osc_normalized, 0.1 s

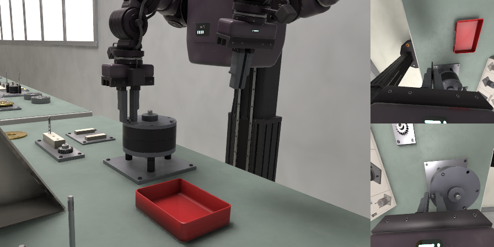R 464 75 135, 0 1 -100, -100 1 0, 16. L 333 285 231, -4 -17 -98, 98 -21 -1, 5. Base. Camera 855 725 293, -64 -74 -22, -76 65 4

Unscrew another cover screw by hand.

[0.000, 0.000, 0.000, 0.000, -0.001, -0.327, 0.71, 0.000, 0.000, 0.000, 0.000, 0.000, 0.000, 1.00, 0.000, 0.000, 0.000]
